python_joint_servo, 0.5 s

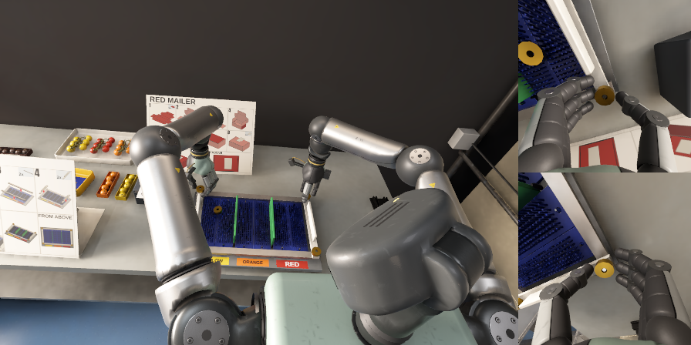R joints 107 3 -119 59 -77 33 169, 628 -63 44, -8 0 -100, 91 -41 -7, 33, tips 0 -26 145, 23 24 147, 0 25 147, -23 24 147. L joints 115 27 -138 67 -70 37 11, 633 329 42, -9 0 -100, 42 91 -4, 33, tips 0 26 145, 23 -24 146, 0 -24 147, -23 -24 147. Torso joints 670. Base. Camera -83 214 806, 73 -9 -68, -2 -99 11
right.servo_j([1.874, 0.051, -2.082, 1.031, -1.347, 0.574, 2.943])
right.gripper.move(0.033)
right.move_thumb(0.000, -0.026, 0.145)
right.move_index(0.023, 0.024, 0.147)
right.move_middle(0.000, 0.025, 0.147)
right.move_ring(-0.023, 0.024, 0.147)
left.servo_j([2.007, 0.466, -2.406, 1.163, -1.217, 0.645, 0.184])
left.gripper.move(0.033)
left.move_thumb(0.000, 0.026, 0.145)
left.move_index(0.023, -0.024, 0.146)
left.move_middle(0.000, -0.024, 0.147)
left.move_ring(-0.023, -0.024, 0.147)
torso.move(0.670)
base.move(0.000, 0.000, 0.000)

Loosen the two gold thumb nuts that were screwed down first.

right.servo_j([1.880, 0.053, -2.087, 1.047, -1.341, 0.573, 2.902])
right.gripper.move(0.024)
right.move_thumb(0.000, -0.022, 0.145)
right.move_index(0.023, 0.019, 0.147)
right.move_middle(0.000, 0.020, 0.147)
right.move_ring(-0.023, 0.019, 0.147)
left.servo_j([2.001, 0.474, -2.394, 1.160, -1.225, 0.634, 0.231])
left.gripper.move(0.023)
left.move_thumb(0.000, 0.021, 0.145)
left.move_index(0.023, -0.020, 0.146)
left.move_middle(0.000, -0.019, 0.147)
left.move_ring(-0.023, -0.019, 0.147)
